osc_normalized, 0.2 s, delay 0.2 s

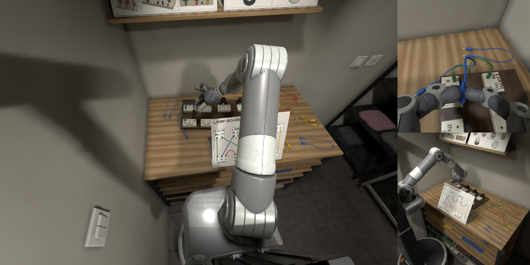R 706 55 168, 22 71 -67, 95 -31 -1, 4, tips 0 -16 158, 30 126 155, 0 12 160, -30 126 156. Base. Head -9 55. Camera 11 145 875, 56 -9 -82, -16 -99 0

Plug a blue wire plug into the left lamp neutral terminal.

[0.218, -0.041, -0.153, 0.069, -0.032, -0.123, 1.00, 0.000, 0.000, 0.000, 0.000, 0.000, 0.000, 0.000, 0.000, 0.000, 0.000, 0.000, 0.000, 0.000, 0.000, 0.000, 0.000, 0.000]
